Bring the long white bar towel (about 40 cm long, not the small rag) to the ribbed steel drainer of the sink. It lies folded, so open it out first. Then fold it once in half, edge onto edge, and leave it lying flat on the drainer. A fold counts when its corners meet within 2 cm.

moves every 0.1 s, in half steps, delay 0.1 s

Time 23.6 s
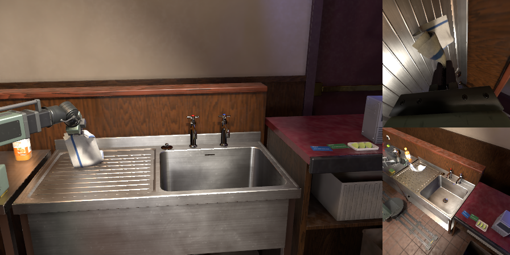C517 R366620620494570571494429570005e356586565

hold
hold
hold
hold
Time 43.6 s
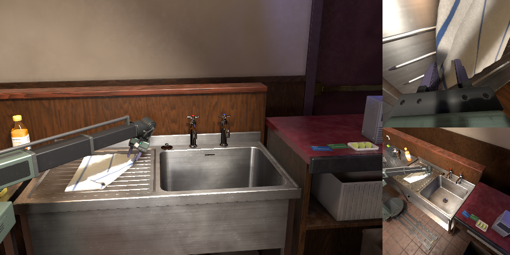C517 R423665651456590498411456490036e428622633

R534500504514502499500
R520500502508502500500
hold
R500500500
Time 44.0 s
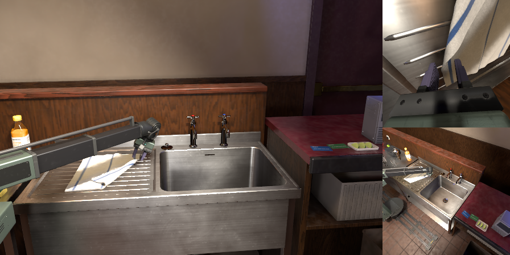C517 R427665652456590504411456488036e432622631

hold
hold
hold
R500494500
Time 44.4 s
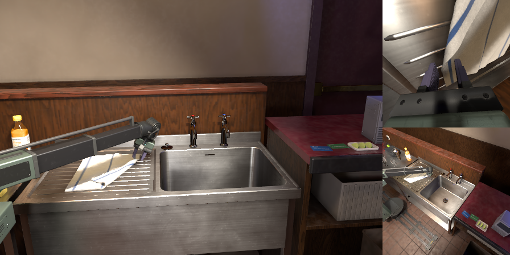C517 R427665651456590504411457488036e432622631

R500480500e500480500
R500466500e501466499
R500456500e501460499
R500454500e501458499
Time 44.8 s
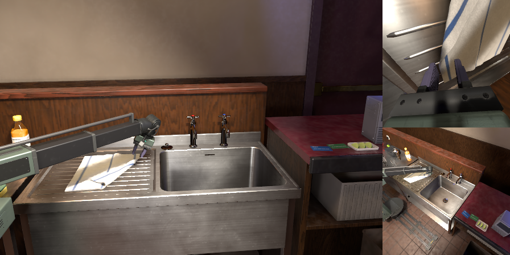C517 R427660652456590504411456488036e432618631

R500460500e499460499
R500476500e499476499
hold
hold
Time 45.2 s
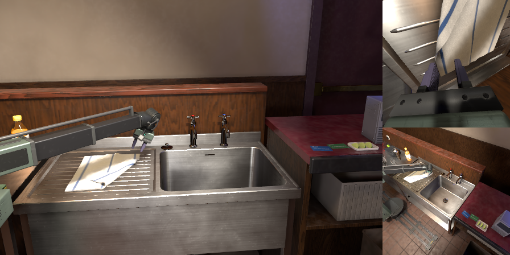C517 R427653651456590504411457488036e432609631

hold
hold
R492504488501506496510
R482508476502514489500
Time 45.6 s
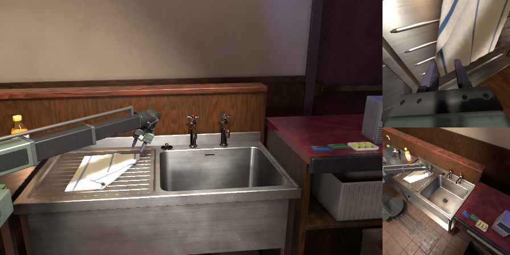C517 R427654651457590505410458489036e431609629

R470512462503520481500
R463514454504524477500
R460512448506528476500
R462508447506528476500
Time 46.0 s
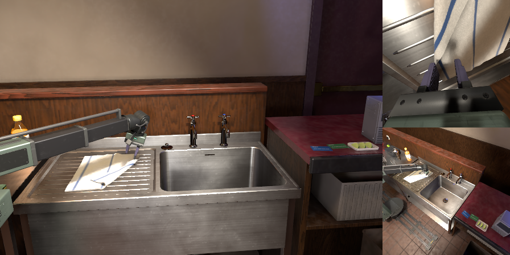C517 R419656641474595515404473506036e416609615

R462506450507528477500
R462502450512528478500
R460498448512528478500
R462496447513528479500
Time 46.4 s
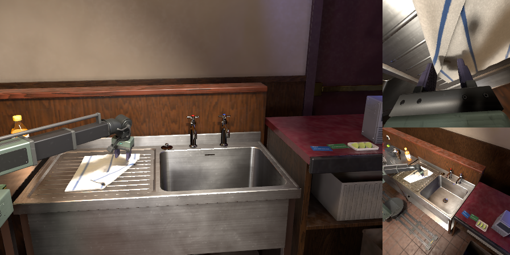C517 R412657631492597524404487523046e402609602

R460494448514530481500
R460490448514528481500
R460488448516528482500
R462484447519528482500
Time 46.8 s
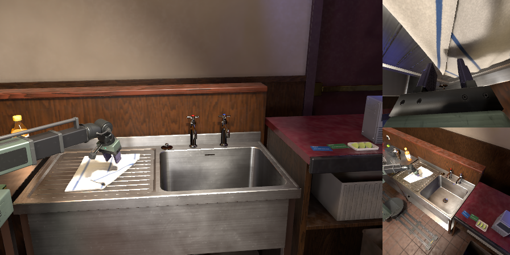C517 R403655619513593535410497543046e383609585

R463482448519526482500
R463480451519524485500
R468482461516520488500
R477486472512514489500
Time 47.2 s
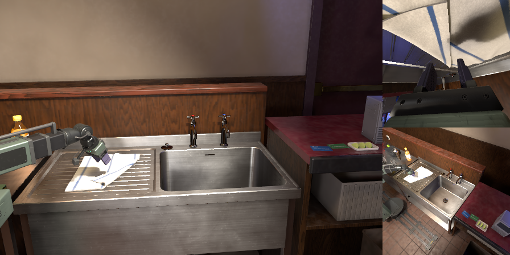C517 R394650607533583544421500561046e363609565

R491492486505508494500
R498498496501502499500
hold
hold
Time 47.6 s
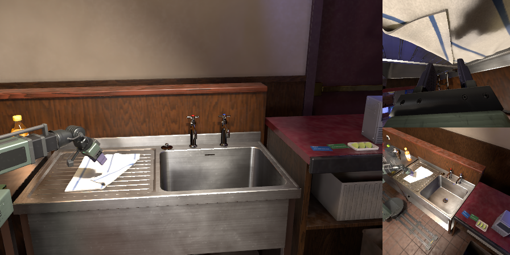C517 R393649605537581545423500564046e360609563

hold
R500510500e500510500
R500526500e500526500
R500542500e501538501
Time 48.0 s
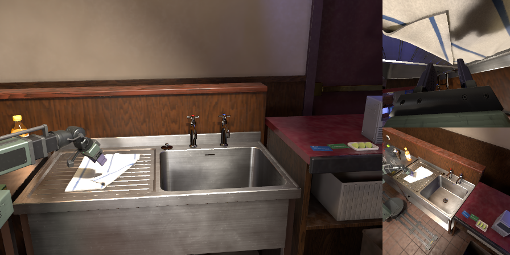C517 R393652605537581545423500564046e360612563

R500548500e501544501
R500544500e500544500
R500532500e499532499
Re499514499
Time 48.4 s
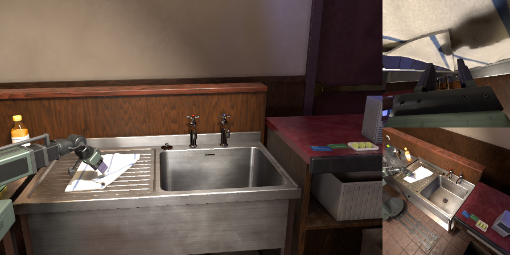C517 R393661605537581545423500564046e360621563

hold
hold
hold
hold
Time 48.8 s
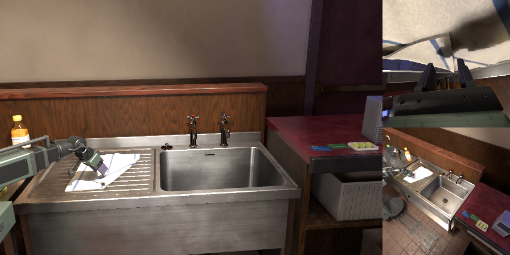C517 R393661605537581545423500564046e360621563

R499508501496500504500
R499514501489500509500
R497520503482500514500
R497524503477500520500
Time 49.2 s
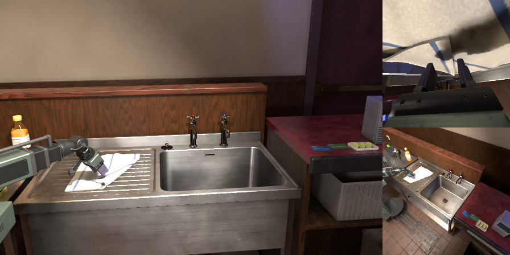C517 R392664605532587538423500564046e362621566

R497524503476500521500
R499520501476498521500
R500518500474498520500
R501514499474500520500
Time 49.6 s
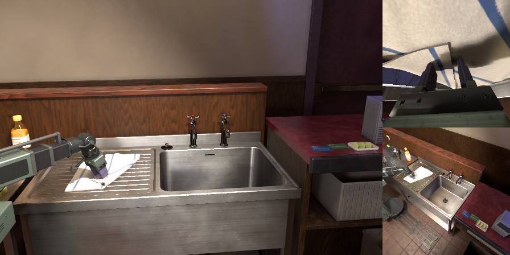C517 R392668606517596521422500563046e369621575

R500512500476500521500
R500508500476500521500
R501504501480500517500
R501500501485500511500
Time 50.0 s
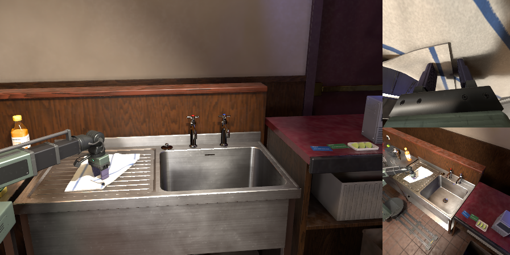C517 R392670606503600504422500563046e376621584

R500500500492500506500
hold
hold
R500500500501500501490
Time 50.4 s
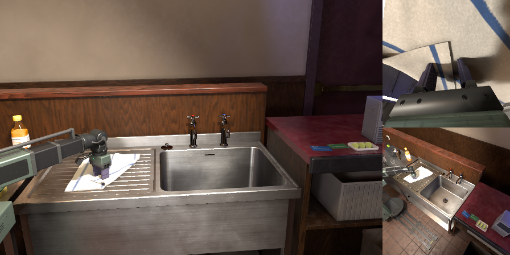C517 R392670606500600500422500563046e377621586

hold
hold
hold
R500500500500500500497
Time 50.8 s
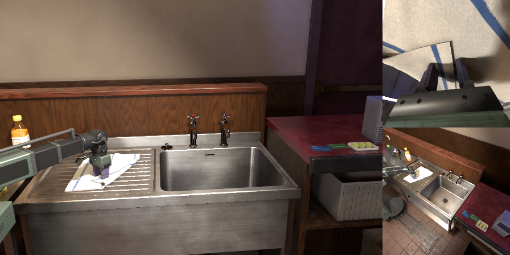C517 R392670605500600500422500563036e377621585

hold
R500500500500500500492
R504500498
R507500495500502500490
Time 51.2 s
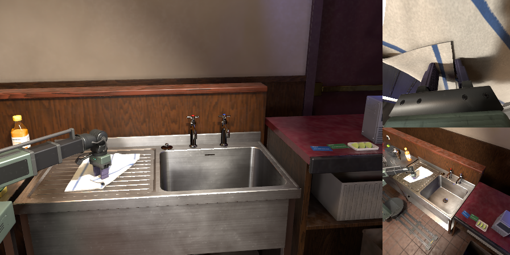C517 R392670605500600500422500563037e378621585

R508500494500502500490
R508500494500500500490
R508500494500500500490
R508500494500500500491
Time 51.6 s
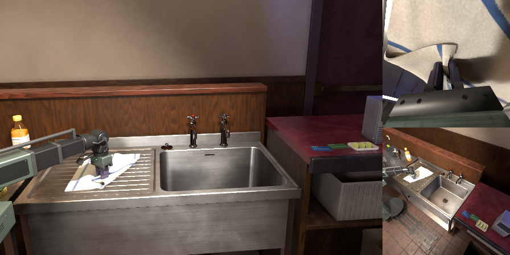C517 R394670604500600500423500564017e379621584

R508500494500500500491
R507500495
R507500495
hold
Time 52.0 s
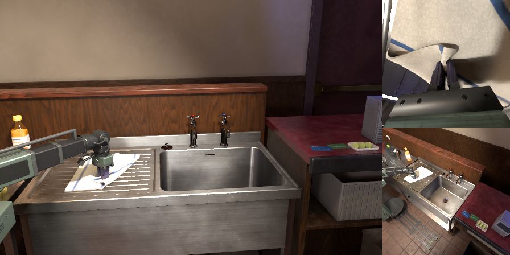C517 R396670603500600500423500564009e380621583

R501500499
hold
hold
R504500498504496504500
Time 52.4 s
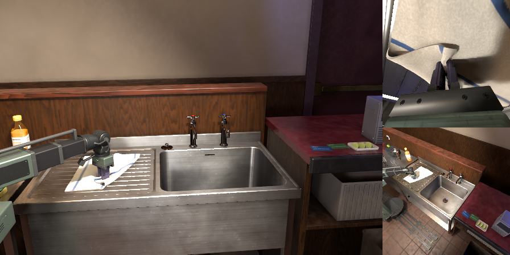C517 R396670603500600500423500564009e380621583

R508500497509494511500
R514498496514490518500
R517496496517488523500
R519492493517488526500
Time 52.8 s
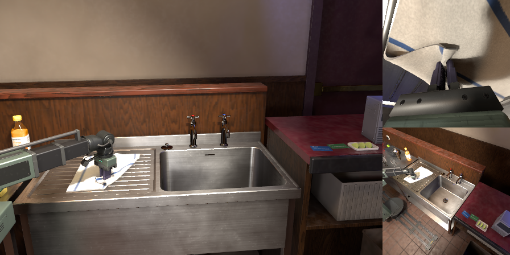C517 R398670602487599509420484557008e388621579

R519488493516486525500
R518486495516486525500
R518484495517488526500
R518480495516488527500
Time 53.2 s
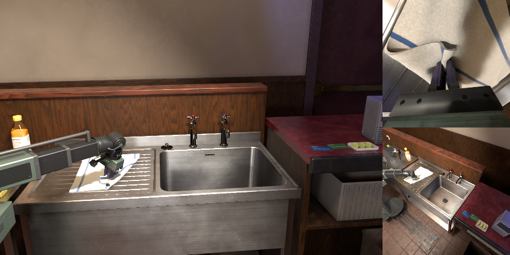C517 R403667600467593519420462546007e400621574

R519478493513486525500
R525482493510482519495
R533488490505478512500
R539494486503472505500
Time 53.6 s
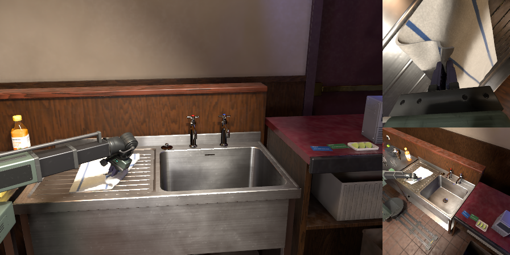C517 R408663599451585520421447531007e413621573

R543498485501468501500
R545500486500468500500
R545500486504470498500
R545500486511472497500
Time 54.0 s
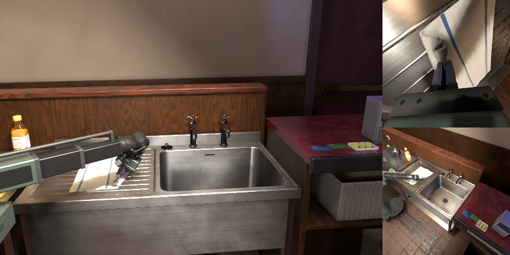C517 R417663596447584510417446513004e421621576

R540500488515474495500
R533500490514480496500
R524500492513488498500
R511502497507494498500
